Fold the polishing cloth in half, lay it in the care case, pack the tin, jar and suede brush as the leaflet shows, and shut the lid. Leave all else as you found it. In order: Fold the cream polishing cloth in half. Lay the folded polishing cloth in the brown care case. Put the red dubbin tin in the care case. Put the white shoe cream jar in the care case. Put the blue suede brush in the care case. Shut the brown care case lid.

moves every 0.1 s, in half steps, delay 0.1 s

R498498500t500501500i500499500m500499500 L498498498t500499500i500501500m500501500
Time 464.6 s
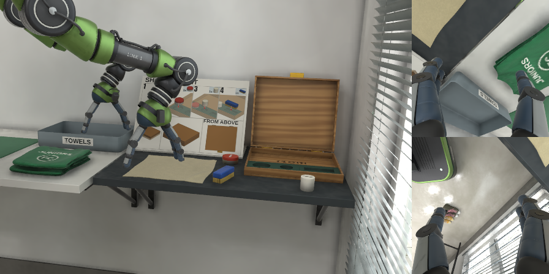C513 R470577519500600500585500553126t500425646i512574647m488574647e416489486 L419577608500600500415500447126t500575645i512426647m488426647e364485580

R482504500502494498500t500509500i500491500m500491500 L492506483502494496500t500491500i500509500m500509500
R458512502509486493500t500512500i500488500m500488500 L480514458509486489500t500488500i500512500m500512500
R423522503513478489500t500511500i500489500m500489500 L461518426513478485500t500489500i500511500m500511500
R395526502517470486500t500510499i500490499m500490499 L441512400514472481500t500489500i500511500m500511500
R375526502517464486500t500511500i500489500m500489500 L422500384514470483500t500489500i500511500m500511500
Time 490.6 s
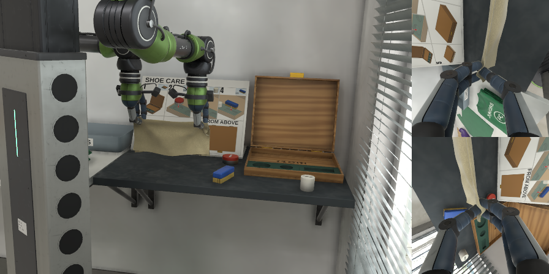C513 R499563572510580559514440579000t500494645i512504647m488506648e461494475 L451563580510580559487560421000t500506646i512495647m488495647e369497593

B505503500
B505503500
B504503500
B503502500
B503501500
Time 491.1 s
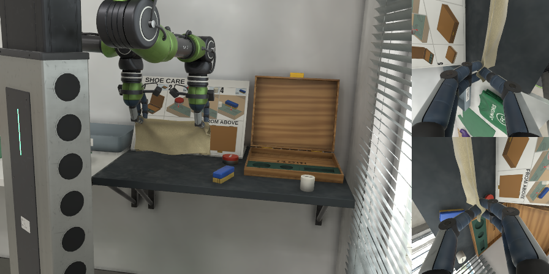C513 R500563575510580559514440579000t500494645i512504647m488506648e461494478 L452563583510580559487560421000t500506646i512495647m488495647e369497597

hold
B501501500
hold
hold
hold
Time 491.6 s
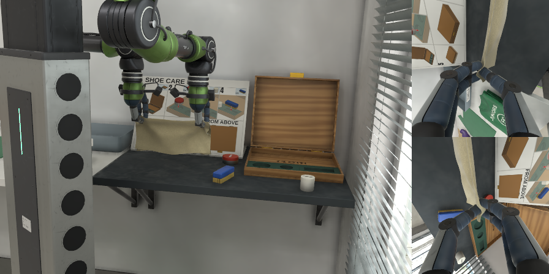C513 R500563576510580559514440579000t500494645i512504647m488506648e461494479 L452563584510580559487560421000t500506646i512495647m488495647e370497598

R500500500
R500500500 L500500500
hold
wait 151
B500499500
B503493500
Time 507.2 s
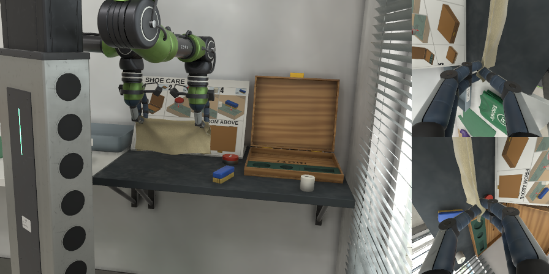C513 R500563576511580559514440579000t500494646i512504647m488506648e462494479 L452563584510580559487560421000t500506646i512495647m488495647e370497598

B508483500
B513472500
B517462500
B520454500
R508502497 B523447501
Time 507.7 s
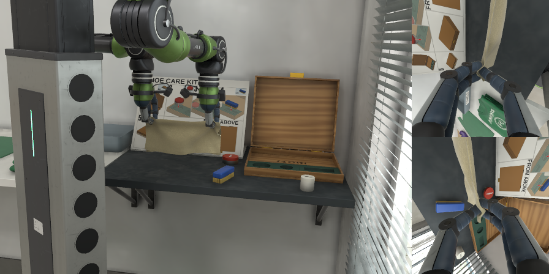C513 R510563572511580559513440579000t500494646i512504647m488506648e473494475 L462563580511580559487560421000t500506646i512495647m488495647e382497594

B525443501
B526442500
B526443500
B524446500
B522450500
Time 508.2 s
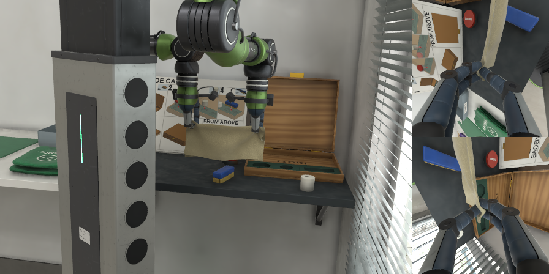C513 R543563561510580559513440579000t500494646i512504647m488506648e505494464 L495563569510580559487560421000t500506646i512495647m488495647e413497583

B519457500
B515466501
B511476500
B506487500
hold
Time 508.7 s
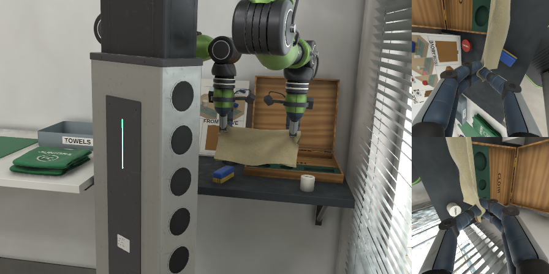C513 R566564553510580559514440579000t500494645i512504647m488506648e527494457 L518563562509580559487560421000t500506646i512495647m488495647e435497576

hold
hold
hold
hold
hold
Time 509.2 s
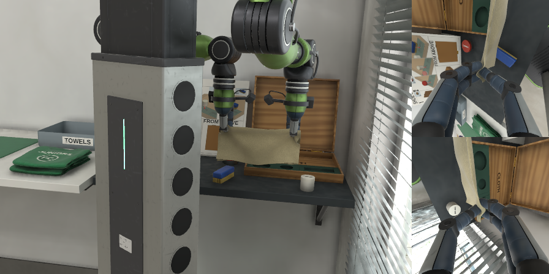C513 R565563554511580559513440579000t500494645i512504647m488506648e528494457 L517563562510580559487560421000t500506646i512495647m488495647e436497575

hold
hold
hold
hold
hold
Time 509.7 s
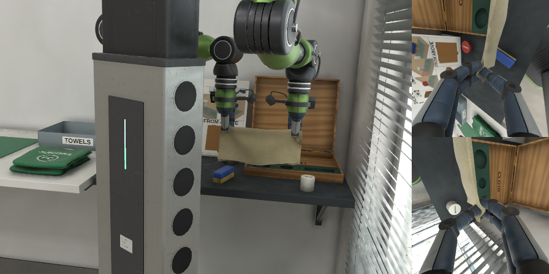C513 R566563553510580559513440579000t500494645i512504647m488506648e528494457 L518563562510580559487560421000t500506646i512495647m488495647e436497575

hold
hold
hold
hold
hold
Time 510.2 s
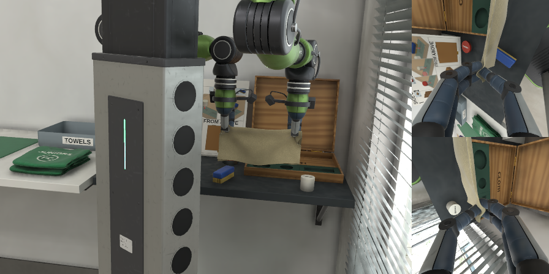C513 R566563553510580559513440579000t500494645i512504647m488506648e528494457 L518563562510580559487560421000t500506646i512495647m488495647e436497575

hold
R514500525 L514500525
R531502551 L529502551
R548502583 L549504581
R561504600 L559504600
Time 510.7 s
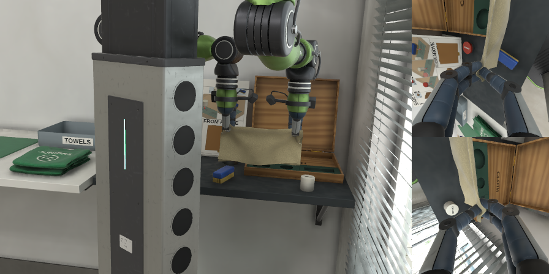C513 R567563555511580559513440579000t500494645i512504647m488506648e529495460 L519563563510580559487560421000t500506646i512495647m488495647e436497573

R568504611 L566504613
R570504615498500502500 L567504617500500500500
R570502615 L569504617
R570502615 L569504617500500500500
R570502615 L567502617
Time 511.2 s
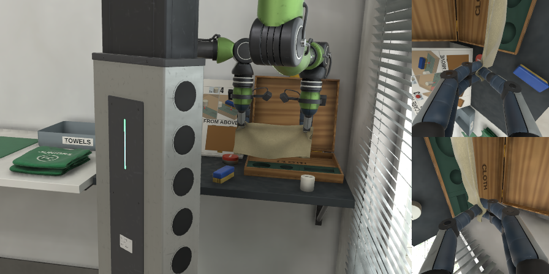C513 R581565579510580559514440579000t500494645i512504647m488506648e540501483 L533565587510580559487559421000t500506646i512495647m488495647e445500564

R568502615 L567502617500500500500
R568500615 L567502617
R568500615498500500500 L567504617
R566502613 L565504617500502500500
R560502608 L560504612
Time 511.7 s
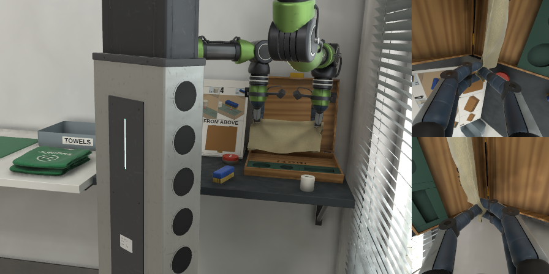C513 R595566603509581558514441579000t500494645i512504647m488506648e553499509 L548566611509581558487559420000t500506646i512495647m488495647e463501565

R549504599 L549504603
R536508586504500498500 L536508590504500500500
R520526560506500499500 L520526564506500499500
R509544533508500499500 L509546537508500499500
R500558504508500499500 L499560506508500499500
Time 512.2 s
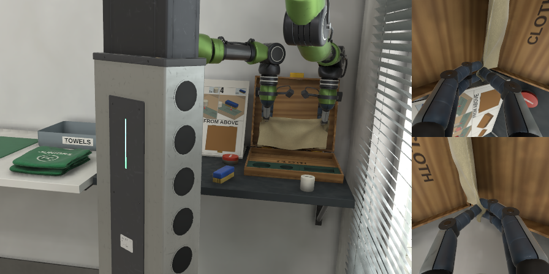C513 R605568623510580559514440579000t500494645i512504647m488506648e564490530 L558568631510580559486559421000t500506646i512495647m488495647e478499573

R496564482508500499500 L496566484508500499500
R493566465508500499500 L493568465508500499500
R492566453508500499500 L490566455508500499500
R491560447508500499500 L489562447508500497500
R489556443506500499500 L487556443508500497500
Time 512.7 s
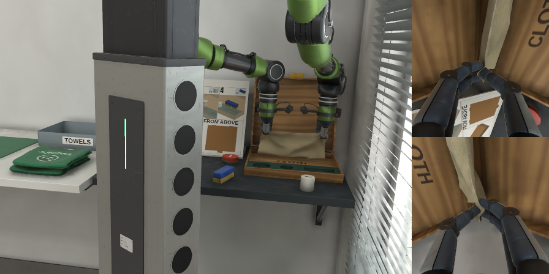C513 R605581621510577563513436576000t500494645i512504647m488506648e565489530 L557581629510577563487564424000t500506646i512495647m488495647e479499573

R487546441506500497500 L486550438
R488540437506500497500 L486542436506500499500
R488532439 L486534436
R487526441 L487526441
R489518443502500500500 L487520443
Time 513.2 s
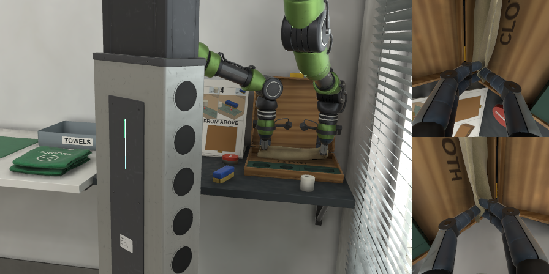C513 R603591610511574566512433573000t500494645i512504647m488506648e561494520 L555590619511574567488568427000t500506646i512495647m488495647e477500569

R491514447 L489516447
R494510461 L492510461
hold
hold
hold
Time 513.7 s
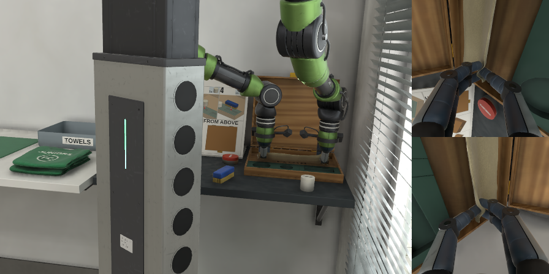C513 R601594600511573567512432572000t500494645i512504647m488506648e557497513 L553594608511573567488568428000t500506646i512495647m488495647e475500568

hold
hold
hold
hold
hold
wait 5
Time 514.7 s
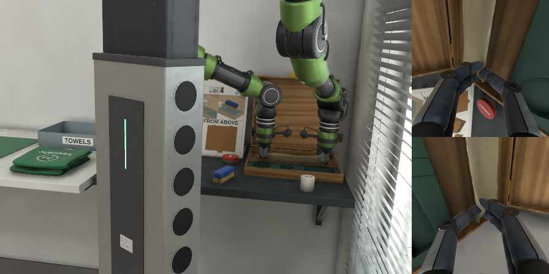C513 R601595600511573567512432572000t500494645i512504647m488506648e557497512 L553594608511573567488568428000t500506646i512495647m488495647e475500567

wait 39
Rt500525485i500479489m500477488 Lt500472483i500522488m500519489
Rt500514491i500490493m500488492 Lt500485490i500511493m500509494
Rt500495498i500507498m500505497 Lt500504497i500494498m500493499
Rt500484500i500513499m500514499 Lt500515499i500485499m500486500
Rt500482501i500517500m500516500 Lt500517500i500484500m500483501
Ri500514501m500513501 Lt500514501i500487501
Rt500495501i500507501m500505501 Lt500505501i500495501m500494501
Rm500501500 Lm500499500
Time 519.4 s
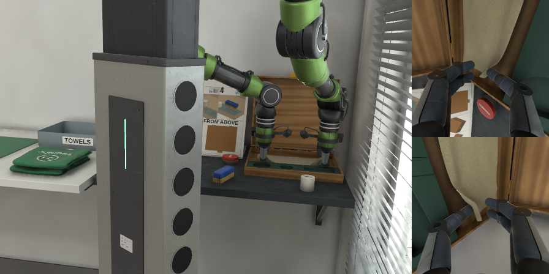C513 R601595600511573567512432572024t500478645i512519646m488520646e557497512 L553594608511573567488568428024t500522645i512480646m488480646e475500567

R496496496t500493500i500507500m500506500 L499496494t500506500i500494500m500494500
R494488483t500492500 L494490483i500494500m500494500
R489480471t500491500 L489482469
R488476461t500493500m500503500 L486476460500502500500t500503500
R488472457498502500500 L486472457498502500500t500506500i500495500m500495500
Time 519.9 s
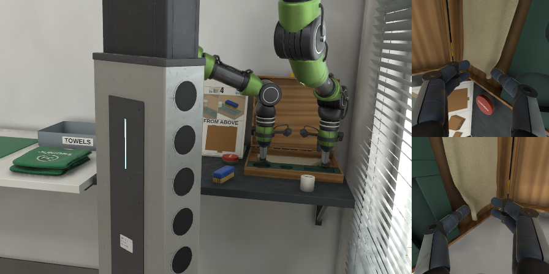C513 R601593598511573567512432572038t500472645i512527646m488527647e556498510 L553593606511573567488568428037t500528645i512473647m488473647e473500567

R488464453494502499500t500498500 L486466457494502499500t500513500i500487500m500487500
R491460447488502499500t500501500 L481464462484500502500t500514500i500486500m500486500
R490464437476500500500t500503500 L470470481471500505500t500510500
R487472420466502501500 L451482505457500508500
R483482398454502500500 L429492533447500511500
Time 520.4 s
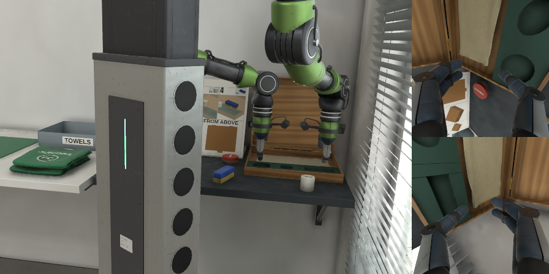C513 R599586587512577562513437576042t500469645i512528646m488528647e550500500 L549587598511579561486562423065t500542645i512460647m488460647e466501565

R479486380446504499500 L409498552439500510500
R476490369444504499500 L398500561435498510500
R478492373446504499500 L400502559435498510500
R482494394454504500500 L419508549439500510500
R487496420464504499500 L443514535449500509500
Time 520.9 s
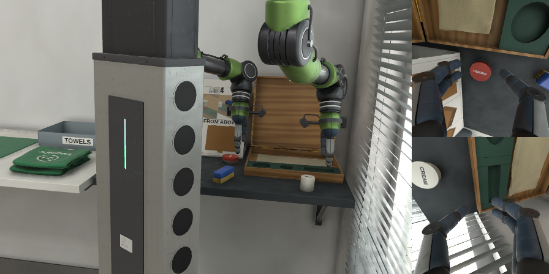C513 R595584561513595528515470594040t500470645i512528646m488528647e545501493 L530587607504598519483519403068t500543645i512458647m488458647e463501566

R492498453478502500500 L468512519467500507500
R496500478
hold
hold
hold
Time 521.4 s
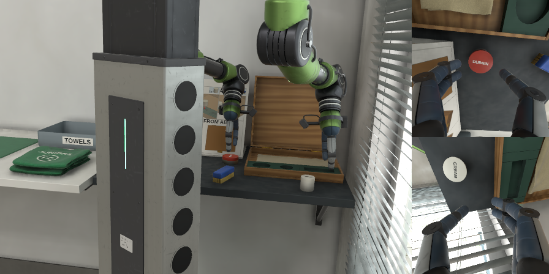C513 R594584553513598516516482597040t500470645i512528646m488528647e544501492 L524589610500600500483500401068t500543645i512458647m488458647e469501572

hold
hold
L500514498
L502528496
L502538496
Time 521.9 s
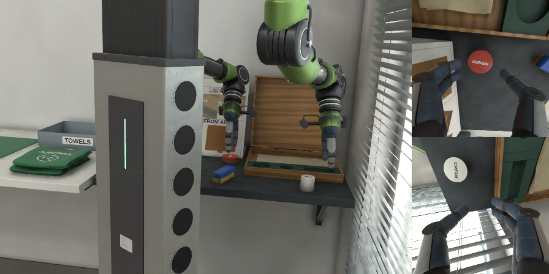C513 R594584553513598516516482597040t500470645i512528646m488528647e544501492 L524590610500600500483500401068t500543645i512458647m488458647e470501572

L500538496
L498536498
L498532498
hold
L498510498
